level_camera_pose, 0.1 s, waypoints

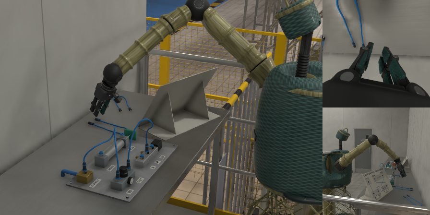R -271 894 2035, -35 89 31, -69 -2 -72, 26. Base. Camera 1036, 1 40 92, 100 -3 0
R432724759465589531431498428026 B500500500

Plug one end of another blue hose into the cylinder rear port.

R428725768453580537436498423035
